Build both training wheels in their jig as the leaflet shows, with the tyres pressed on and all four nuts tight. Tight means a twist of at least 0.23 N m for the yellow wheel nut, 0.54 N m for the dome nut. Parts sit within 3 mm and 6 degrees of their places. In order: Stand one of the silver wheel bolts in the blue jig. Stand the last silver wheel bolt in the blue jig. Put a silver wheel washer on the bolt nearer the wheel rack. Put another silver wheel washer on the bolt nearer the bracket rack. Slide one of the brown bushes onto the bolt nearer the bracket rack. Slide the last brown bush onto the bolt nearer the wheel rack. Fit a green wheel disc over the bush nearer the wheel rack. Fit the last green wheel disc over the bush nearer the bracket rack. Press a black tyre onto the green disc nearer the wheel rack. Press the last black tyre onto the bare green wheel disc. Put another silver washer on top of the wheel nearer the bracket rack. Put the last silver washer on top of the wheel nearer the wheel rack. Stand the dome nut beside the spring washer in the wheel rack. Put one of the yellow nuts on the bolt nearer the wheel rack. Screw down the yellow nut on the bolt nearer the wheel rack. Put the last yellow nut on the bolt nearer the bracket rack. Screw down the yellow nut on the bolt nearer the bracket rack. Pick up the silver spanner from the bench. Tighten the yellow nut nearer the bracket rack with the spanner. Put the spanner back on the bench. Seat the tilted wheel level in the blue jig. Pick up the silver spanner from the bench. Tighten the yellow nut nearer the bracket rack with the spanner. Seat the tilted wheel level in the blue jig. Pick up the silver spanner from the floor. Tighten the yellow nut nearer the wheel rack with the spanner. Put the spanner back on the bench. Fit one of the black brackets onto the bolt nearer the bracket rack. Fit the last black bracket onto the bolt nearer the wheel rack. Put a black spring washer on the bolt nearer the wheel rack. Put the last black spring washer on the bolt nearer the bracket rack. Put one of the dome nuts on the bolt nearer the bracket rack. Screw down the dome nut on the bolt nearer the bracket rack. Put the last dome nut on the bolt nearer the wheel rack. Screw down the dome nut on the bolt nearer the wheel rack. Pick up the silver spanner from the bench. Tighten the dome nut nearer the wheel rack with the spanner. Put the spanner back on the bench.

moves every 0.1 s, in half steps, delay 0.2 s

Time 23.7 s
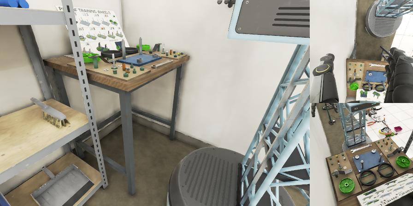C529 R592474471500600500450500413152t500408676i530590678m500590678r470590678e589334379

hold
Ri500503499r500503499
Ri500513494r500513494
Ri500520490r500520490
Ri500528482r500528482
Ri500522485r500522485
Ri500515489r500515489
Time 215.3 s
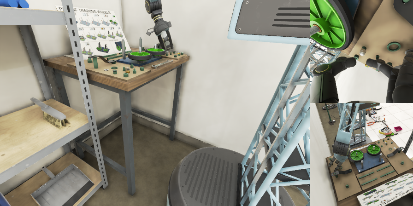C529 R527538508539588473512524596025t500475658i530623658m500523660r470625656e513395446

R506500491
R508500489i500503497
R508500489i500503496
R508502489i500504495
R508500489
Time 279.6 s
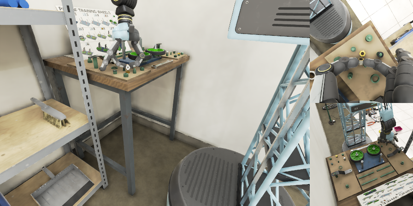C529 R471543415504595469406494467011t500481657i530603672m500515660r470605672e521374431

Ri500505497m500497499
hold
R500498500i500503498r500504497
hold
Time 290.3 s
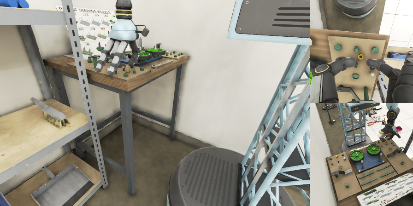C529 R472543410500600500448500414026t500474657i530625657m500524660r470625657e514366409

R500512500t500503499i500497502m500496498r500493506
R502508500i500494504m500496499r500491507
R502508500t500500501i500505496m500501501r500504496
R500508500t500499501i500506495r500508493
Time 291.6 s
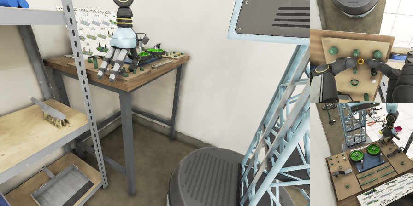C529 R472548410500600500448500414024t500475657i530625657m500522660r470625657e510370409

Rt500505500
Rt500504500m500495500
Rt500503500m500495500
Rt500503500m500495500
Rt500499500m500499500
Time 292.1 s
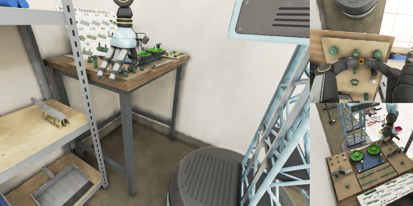C529 R472548410500600500448500414015t500480658i530625657m500518660r470625657e510370409

Rt500500499i500497503m500497498r500497502
Rt500501498i500493506m500496497r500493506
R500500500t500503499i500493506m500495498r500493506
R500494500i500492506r500492506
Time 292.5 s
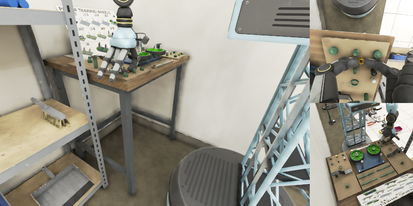C529 R472548410500600500448500414013t500480657i530623659m500516659r470622659e510370409

R500486500i500492506m500496499r500492506
R500480500i500492506r500492506
R500480500t500503499i500492505m500496499r500492505
R500480500i500493505r500492505
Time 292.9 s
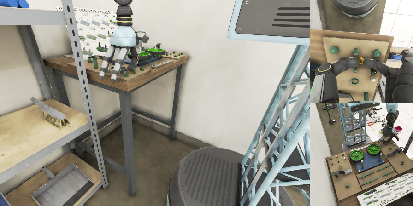C529 R472546410500600501448500414010t500481658i530613666m500515659r470613667e512368409

R502480500i500495503r500495503
R500478500t500503498i500495503r500494503
R500480500t500504498i500498501m500496498
R500488500498500500500i500498501
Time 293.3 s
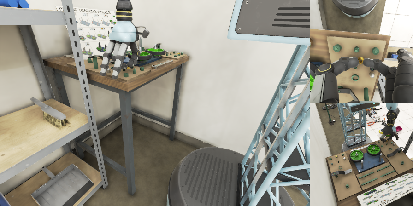C529 R472542410500600501448500414010t500481658i530605671m500514660r470605671e516365408

Ri500498501r500498501
hold
hold
R504466513500488500500i500498501
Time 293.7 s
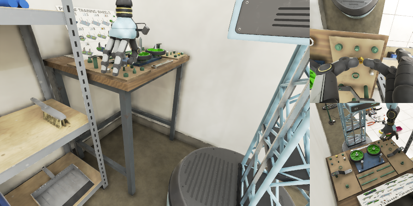C529 R472540410500600500448500414010t500481658i530603673m500514660r470601673e517364410

R506436530500476500500
R513432547502470500500
R515456556504468499500
R512470560505468497500
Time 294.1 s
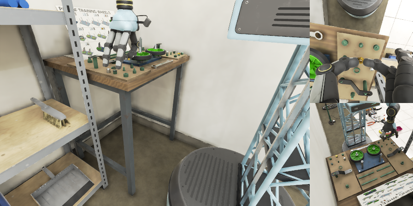C529 R473531415500600500460500408010t500482658i530602673m500514660r470600673e527359413

R514472562504468499500
R518470563504468499500
R516474560504468499500
R515482558504468499500
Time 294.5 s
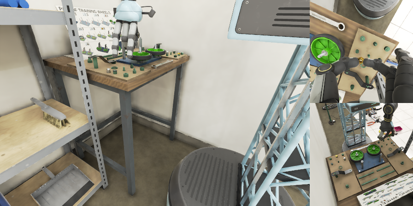C529 R476525427500600504482504402010t500482658i530601673m500514660r470600673e536357418

R515494556504466499500
R513500556504466501500
R512502553504468501500
R514502552506468501500
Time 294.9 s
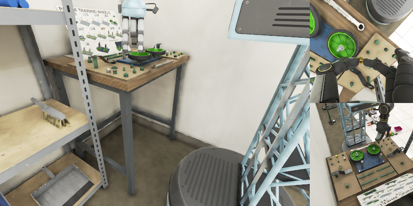C529 R479523439500600506506506400010t500482658i530601673m500514660r470600673e542357424

R514502552506468501500
R514500552504468501500
R512500549504470501500
R508504532502480500500
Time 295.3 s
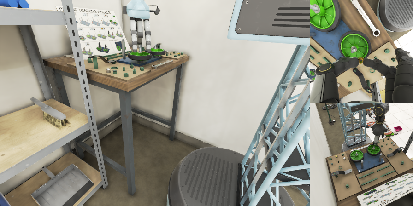C529 R482523449497600509529509405010t500482658i530601673m500514660r470600673e547358429

R503508515
R501510506
R501510504
R501510504
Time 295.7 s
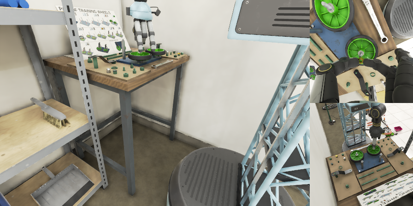C529 R483524454496600509537510408010t500482658i530601673m500514660r470600673e548359433

R501510504
hold
hold
hold
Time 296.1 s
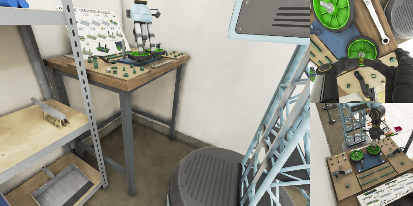C529 R483526455496600509537510408010t500482658i530601673m500514660r470600673e547360434

R500502500504500503500
R502504502507500504500
R502504500509500504500
R502504500509500504500
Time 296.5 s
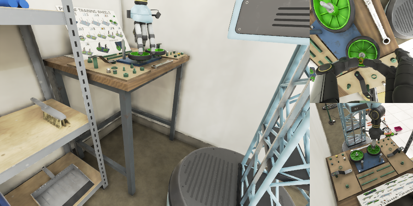C529 R483527455495599512537513408010t500482658i530601673m500514660r470600673e546360432

hold
hold
hold
hold
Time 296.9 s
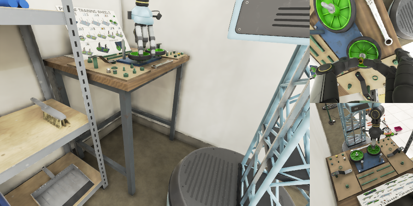C529 R483527455493599516537517408010t500482658i530601673m500514660r470600673e543358428

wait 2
R500502500
R500504498
R500506498
R500506500
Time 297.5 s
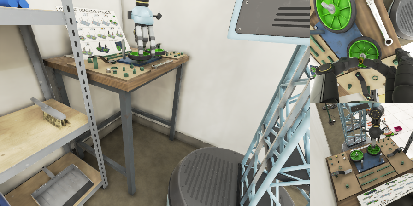C529 R483527455493599516537517408010t500481658i530601673m500514660r470600673e543358428

R498506500
R498506500
hold
hold
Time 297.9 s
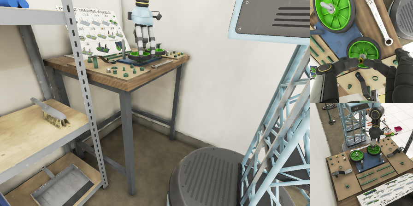C529 R483528455493599516536517408010t500481658i530601673m500515660r470600673e542359428

hold
hold
hold
R498500498
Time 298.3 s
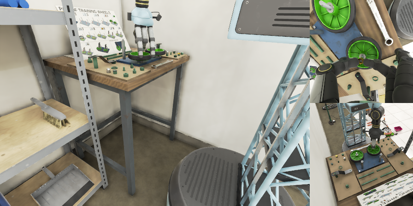C529 R483528455493599516537517408010t500482658i530601673m500515660r470600673e542359428

hold
R498500500
hold
hold
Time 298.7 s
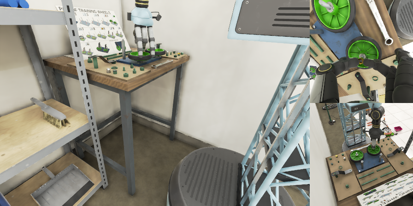C529 R483528455493599516537517408010t500482658i530601673m500515660r470600673e542359428

hold
R498500500504500493500
R498500500507500485500
R496500497510500482500
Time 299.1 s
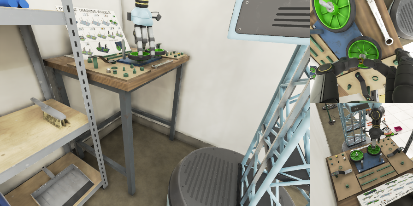C529 R483528455494599516537517408010t500482658i530601673m500515660r470600673e541359427

R500500498510500482500
R500500500510500482500
R498500500509500484500
R498500498506500489500
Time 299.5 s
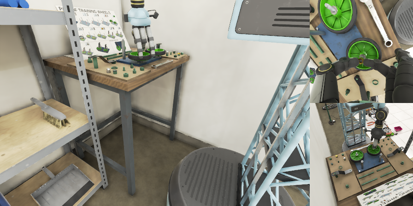C529 R483528455505597522539518410010t500482658i530601673m500515660r470600673e534361424

R500498500503500495500
hold
R500500500
hold
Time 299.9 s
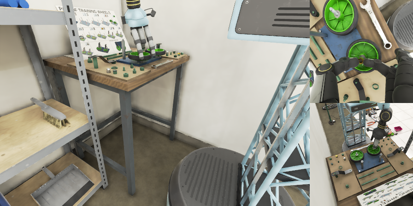C529 R483528455512596525540519410010t500482658i530601673m500515660r470600673e531362423

R500500500500508500500
R500500500500522500500
R498502500500534500500
R500502500500538500500
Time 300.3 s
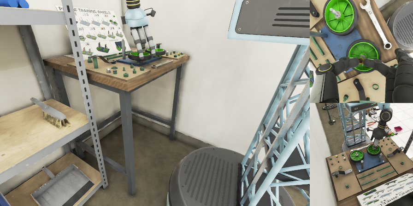C529 R483528455513596525537519409010t500482658i530601673m500515660r470600673e531362423

R500500502500538500500
R500500500500538500500
R498500500500538500500
R498500502500538500500
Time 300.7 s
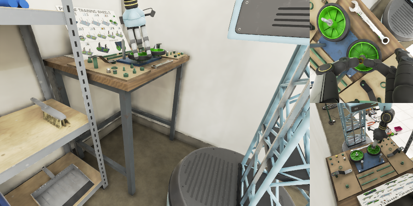C529 R483528455519596521512519402010t500482658i530601673m500515660r470600673e528364424

R500500502500538500500
R500500500498540500500
R500500500498538500500
R500500502500538500500
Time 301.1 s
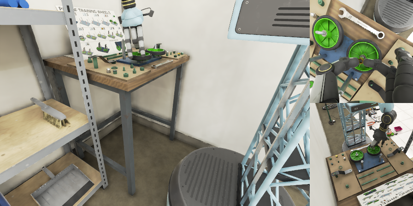C529 R483528455523596515485519403010t500482658i530601673m500515660r470600673e527366425

R500500502500538500500
R500500500500538498500
R500500502500538500500
R500500500500538500500
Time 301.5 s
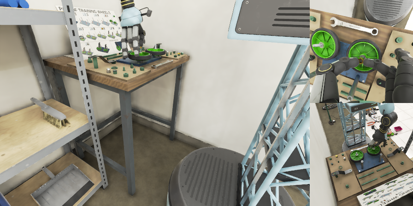C529 R482529455527596508459519411010t500482658i530601673m500515660r470600673e526367426

R502500500498538500500
R500502500498538500500
R500502502500538500500
R500500500500538500500
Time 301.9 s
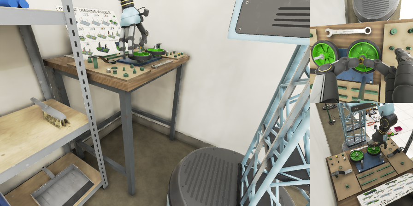C529 R482528455528596500436518425010t500482658i530601673m500515660r470600673e525368428

R500498502500538500500
R502500502500540500500
R502500502500538500500
R502500502500538500500
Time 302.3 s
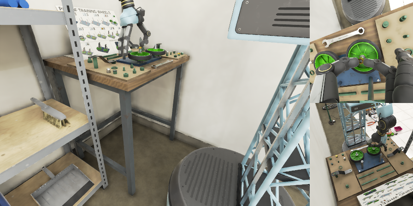C529 R482529455527596493419519445010t500482658i530601673m500515660r470600673e525369429

R500500502500538500500
R500500502500538500500
R500500500498530502500
R500500500498516502500
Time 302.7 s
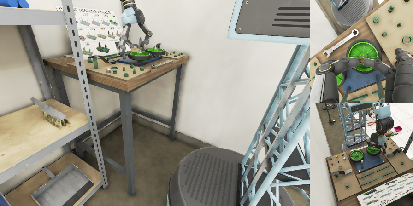C529 R482529455524596486407519469010t500482658i530601673m500515660r470600673e526370430

hold
hold
hold
R502498500502500500500t500502499i500499500
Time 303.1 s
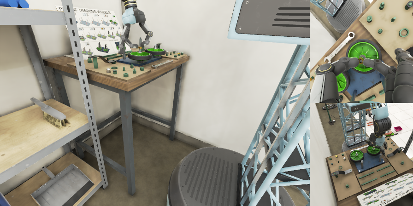C529 R482529455522596483404518479010t500482658i530601673m500515660r470600673e527370431

Rt500501500m500499500
Rt500499500i500501500m500501500
Ri500501500
Rt500498500m500502500
